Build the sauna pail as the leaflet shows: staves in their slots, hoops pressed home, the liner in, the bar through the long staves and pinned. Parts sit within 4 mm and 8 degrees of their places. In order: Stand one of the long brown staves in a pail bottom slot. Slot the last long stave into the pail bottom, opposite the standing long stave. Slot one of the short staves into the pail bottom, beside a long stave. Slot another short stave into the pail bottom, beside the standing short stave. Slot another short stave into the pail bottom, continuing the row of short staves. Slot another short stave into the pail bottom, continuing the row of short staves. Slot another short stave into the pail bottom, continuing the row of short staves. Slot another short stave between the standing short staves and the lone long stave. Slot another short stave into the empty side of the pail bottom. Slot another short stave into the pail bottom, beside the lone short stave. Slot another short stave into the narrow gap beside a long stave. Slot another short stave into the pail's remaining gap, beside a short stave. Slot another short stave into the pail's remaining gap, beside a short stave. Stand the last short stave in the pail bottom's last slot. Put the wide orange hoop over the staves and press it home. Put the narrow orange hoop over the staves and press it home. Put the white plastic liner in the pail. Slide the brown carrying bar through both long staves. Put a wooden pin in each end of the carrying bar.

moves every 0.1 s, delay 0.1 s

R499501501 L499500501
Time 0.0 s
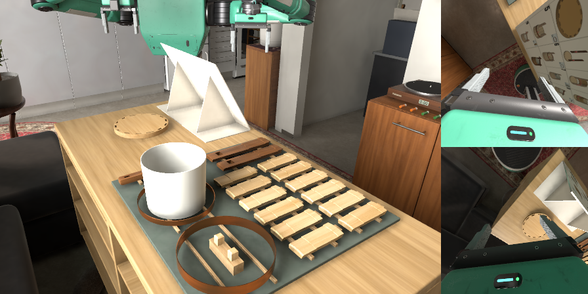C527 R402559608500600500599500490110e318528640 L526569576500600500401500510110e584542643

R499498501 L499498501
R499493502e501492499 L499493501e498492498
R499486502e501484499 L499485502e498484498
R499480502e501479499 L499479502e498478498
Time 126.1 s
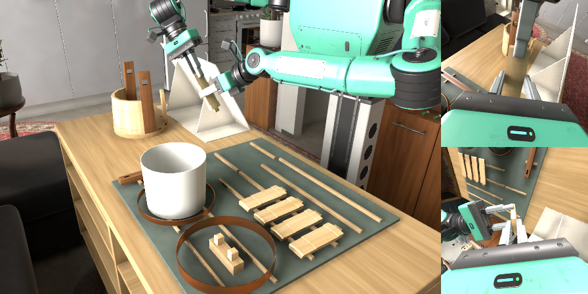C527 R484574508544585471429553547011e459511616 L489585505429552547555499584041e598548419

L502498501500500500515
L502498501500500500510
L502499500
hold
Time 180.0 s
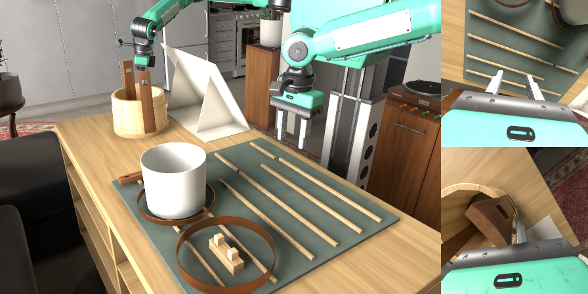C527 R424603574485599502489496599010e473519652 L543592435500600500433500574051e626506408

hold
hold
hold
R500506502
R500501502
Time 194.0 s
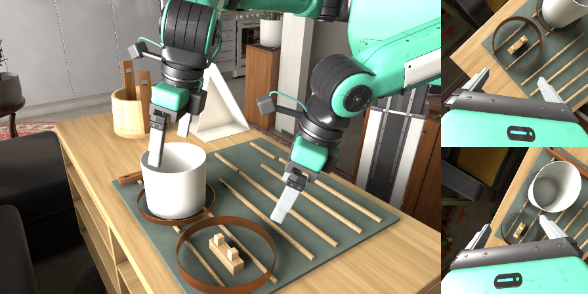C527 R478574391479598507529500596110e503509480 L528589375470595509529500596110e631508392

hold
R501499502 L501499501
R502504501e504508494 L502504500e497511501
R502512500e504517494 L502512500e497519501
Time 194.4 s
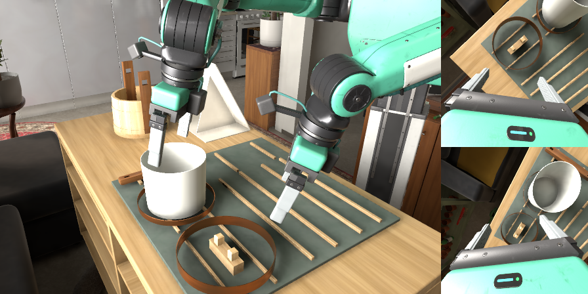C527 R478574391479598507529500596110e503509480 L528589375470595509529500596110e631508392

R502519500e503524494 L502520500e497525501
R502523500e503525495 L502523501e497527501
R502523501e503525495 L502524501e497528501
R502519501e503524495 L502519501e497526501
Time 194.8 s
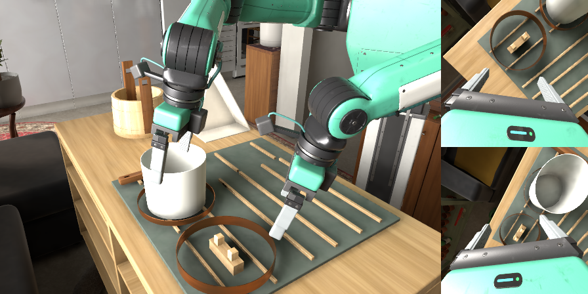C527 R478584391479598507529500596110e503517480 L528599375470595509529500596110e631515392

R501512501e503519496 L502511501e498521502
Re504511495 L502504501
R502498501
hold
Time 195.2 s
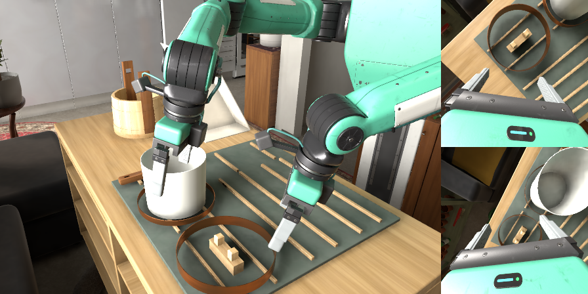C527 R478588391479598507529500596110e503524480 L528604375470595509529500596110e632522392

hold
hold
R502513501 L502506501
R503528502 L503513502
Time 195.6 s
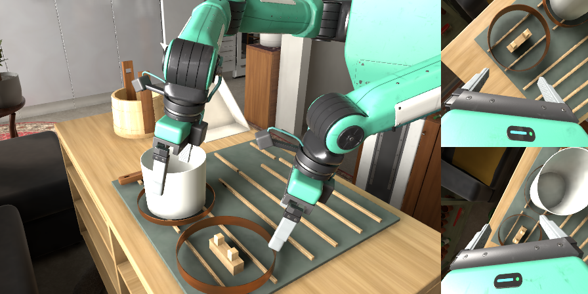C527 R478588391479598506529500596110e503524480 L528604375470595509529500596110e632522392

R502542502 L503521501
R501550501 L504525500
R502548501 L503523501
R502539502 L503518502
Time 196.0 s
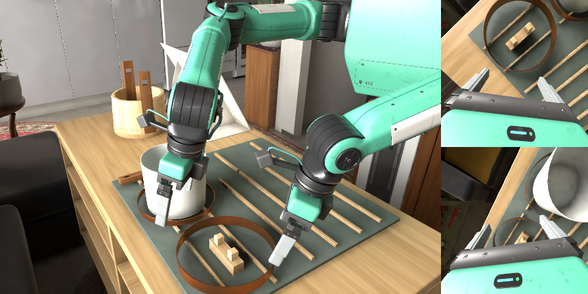C527 R478605392479598507529499596110e503533479 L529612375470595509529500596110e631527392

R502526501 L502512502
R502516501 L502509501
R502507500
L502500500
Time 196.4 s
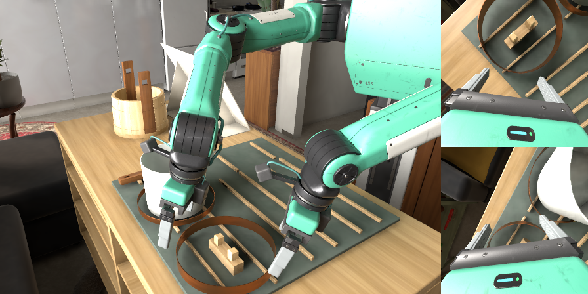C527 R479619392479598507529500596110e504540478 L529619376470595509529500596110e630531392

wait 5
R502498501
hold
hold
hold
R505506498 L499508501500499500500
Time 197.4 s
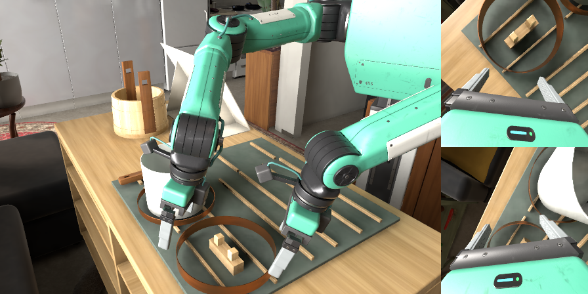C527 R479619392479598507529500596110e504540478 L529619375470595509529500596110e630531392

R508514496 L498516502
R507516497500499501500 L497518503
R505511499 L496513502
R508504499 L495506503
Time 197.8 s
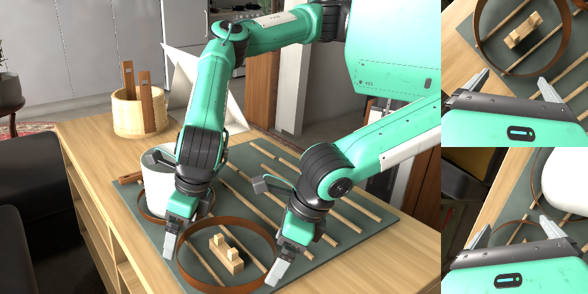C527 R481624390479597507528500596110e506543476 L528625376470595509528500596110e628536394

R510500499 L494500503
R510499499 L494497503
R512499498 L493497504
R512499497 L493497504
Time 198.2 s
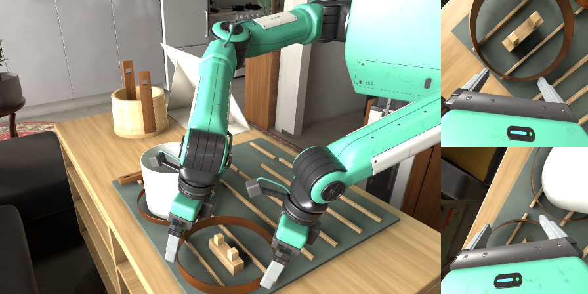C527 R482626390477597507528500596110e506543475 L526627376472596509530500595110e625538395

hold
hold
R512493497 L493491504
R512485496499500497500 L493484504
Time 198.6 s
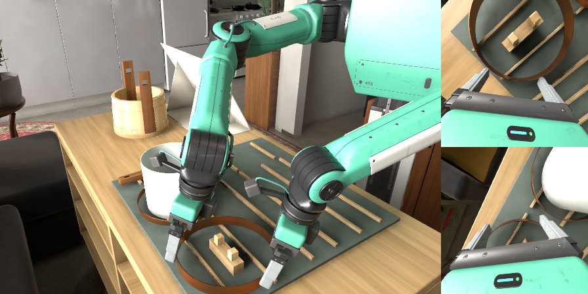C527 R482625390476597507528500596110e506543475 L526627376473596509531500595110e625539396

R512476496 L494475503
R513471497 L494468504
R513468498499500495500 L494465504
R513467499498500492500 L493465504501498505500
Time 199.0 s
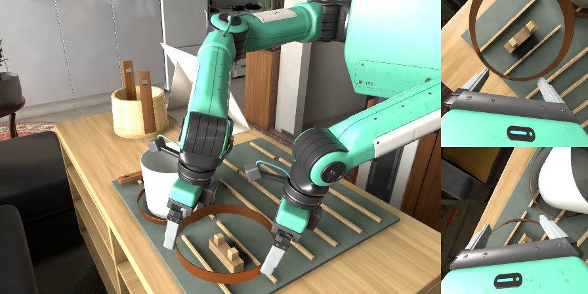C527 R482616390476597507528500596110e505539476 L526617376473596509530500595110e626533395

R512468500497500489500 L493465504502498506500
R512467501496500487500 L494464505502498506500
R512466506496502486500 L493462509502499506500
R512466514495504486500 L492462514502501507500
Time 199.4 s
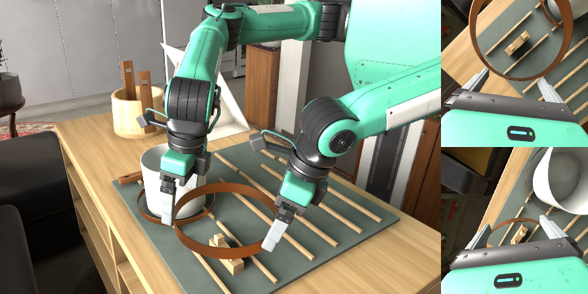C527 R482602391489599503529500596110e502533480 L526604377470595510532500595110e630524393

R513469524494506485500 L492465522503504507500
R514472532494508484500e479492539 L491467529503506507500
R514472534493509484500e479495544 L491470533503507507500
R515471534492509484500e481498547 L491470535503507506500
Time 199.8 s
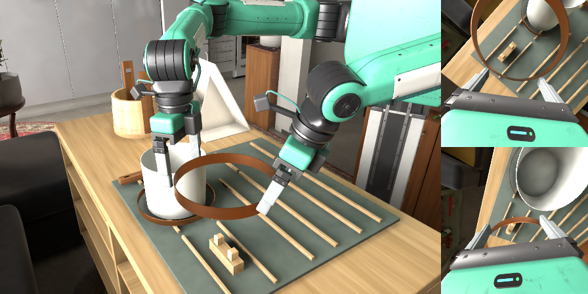C527 R483590403508600496539500592110e493528495 L525590385465592516541500591110e634517392

R515470535492510483500 L492470535504508506500
R515471535491510484500 L491471535504508506500
R515471534491510485500 L490472533504508506500
R516472533491510486500 L490474532504507506500
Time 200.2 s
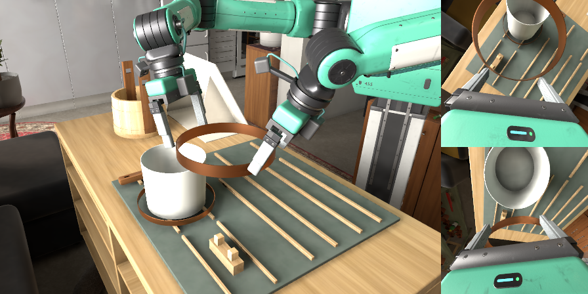C527 R484579420526595484552501586110e485527519 L523579396463590523554500584110e636512392

R516476528492508488500 L491477529504506505500
R515480523493507489500 L491480526504504505500
R513485518494505491500 L491483523503503504500
R512488513495504494500 L491486520503502503500
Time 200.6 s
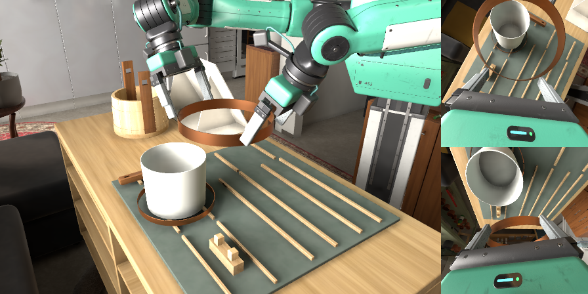C527 R486570434536589471562500578110e482529540 L521570405462587531563500577110e636510393

R511491508496502496500 L492490517
R511492504498501497500 L494494514502499503500
R511495500 L495496510
hold
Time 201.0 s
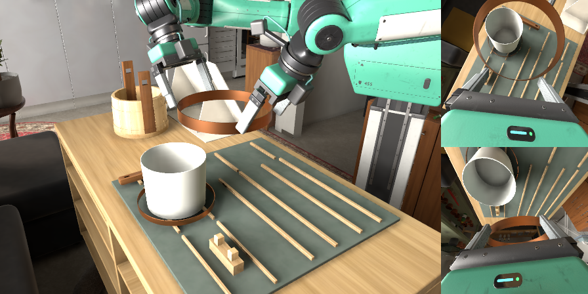C527 R486567439537587468565500576110e482530548 L520567409463587533567500575110e634509394

hold
hold
hold
R510498496 B498494499
B494484497
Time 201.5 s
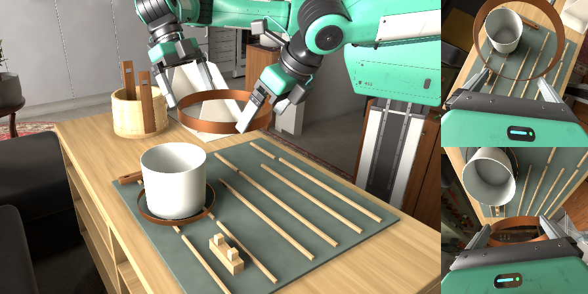C527 R486567439537587468565500576110e482530548 L520567409463587533567500575110e634509394

B489473496
B485463493
B481454491
B479447490
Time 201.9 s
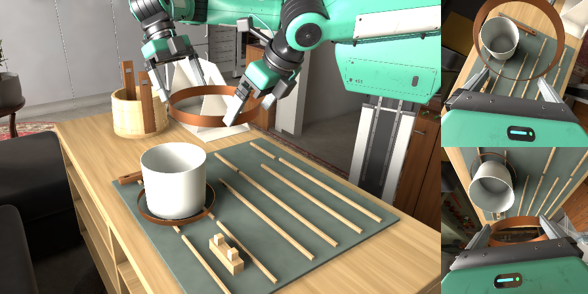C527 R479567450537587467566500575110e476530560 L513567420463586534568500574110e626509403

B477443490
B476441489
B476441489
B478444489
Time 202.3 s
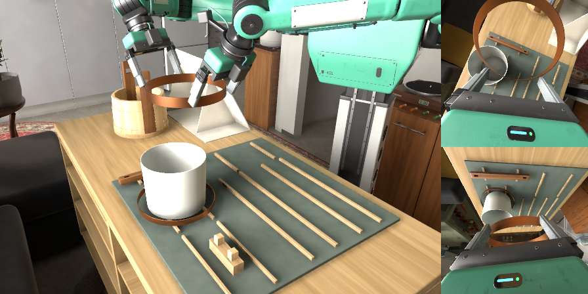C527 R460567478536587466569500573110e462530587 L493567446464587535570500571110e607509426

B479449490
B482455491
B485463493
B489472495
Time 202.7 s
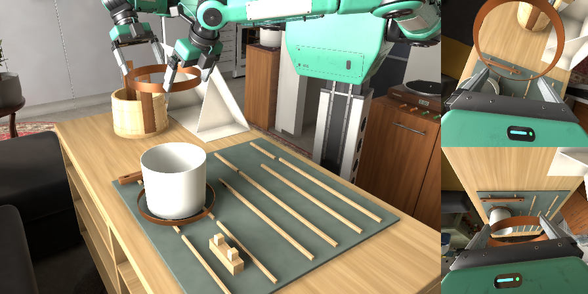C527 R445567503535587465571500571110e450530612 L477567471466587536572500569110e590510446

B493482499
B497491496
B496488486
B493475474
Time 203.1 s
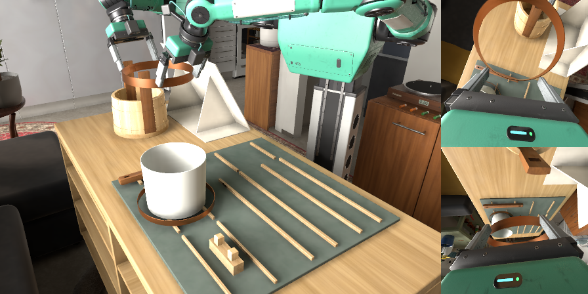C527 R440566512534587465572500570110e446530624 L472567479466587537573500568110e583508455

L490500512 B489462463
B487455455
B486454453
B487457457
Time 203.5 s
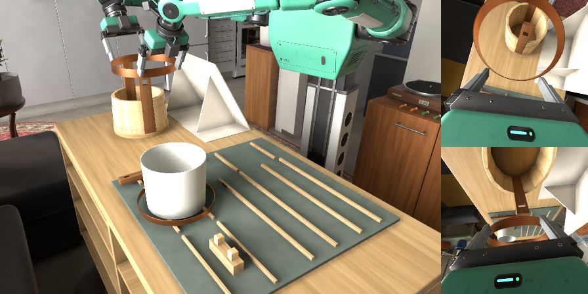C527 R425566542531587461579500562110e442530653 L453567506470587540580500560110e561508471

R502505491498499498500 B491469469
B496484484
hold
hold
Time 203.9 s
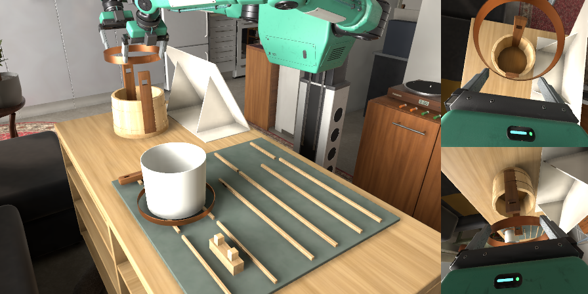C527 R412567573527586458584500554110e441530679 L437567535474587542585500553110e540510489

hold
hold
hold
hold
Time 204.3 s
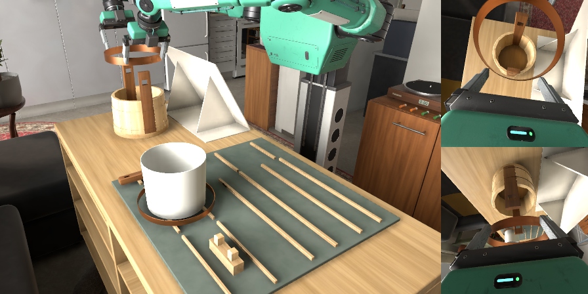C527 R415566570526587458584500554110e441530679 L439566531473586543585500553110e541510488

hold
hold
hold
hold
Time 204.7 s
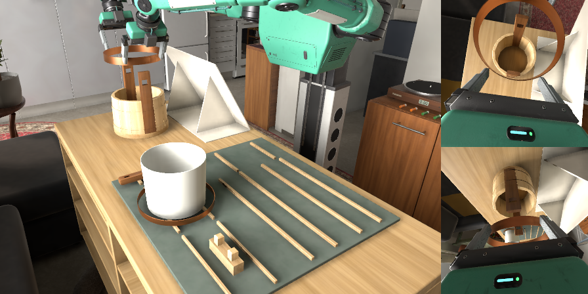C527 R414566571527587458584500554110e441530679 L438567532474587542585500553110e540510489

hold
hold
hold
hold
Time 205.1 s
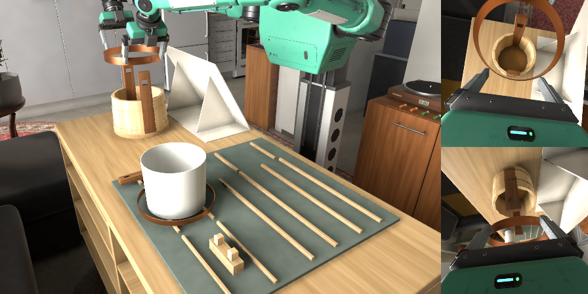C527 R414566571527587458584500554110e441530679 L438567532474587542585500553110e540510489

R506505495 L496505510
R505510496 L495510512
R504511497 L495511513
R504509496 L494508513
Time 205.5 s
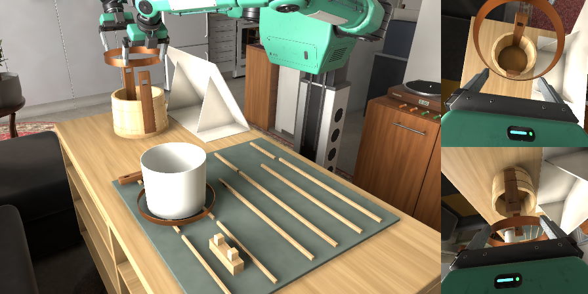C527 R414568571527587458584500554110e441531679 L438569533474587542585500553110e540511488

hold
R506502495
hold
hold
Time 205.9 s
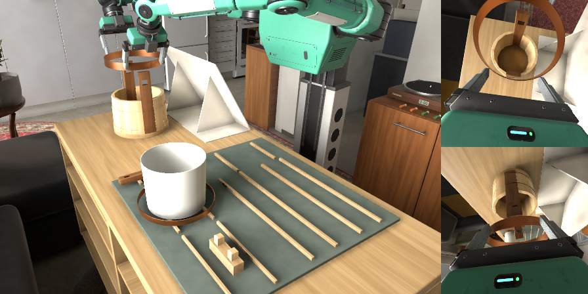C527 R413570572527587458584500555110e441532679 L438571533473587542585500553110e540512489

hold
R506507493 L496506509502498501500
R506513493 L496512509
R506518493 L495518509
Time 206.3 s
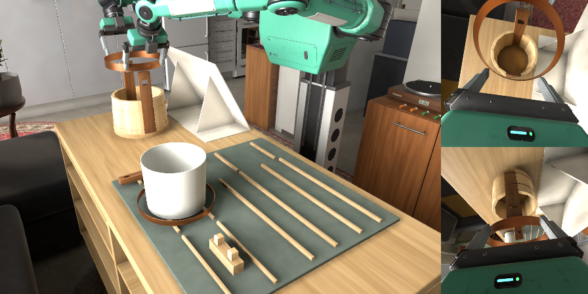C527 R413572571527587458584500555110e441532679 L438573533474587542585500553110e539512489

R506522494 L495523509
R506534494 L494532510
R506543495 L494538510
R506541495 L495538511
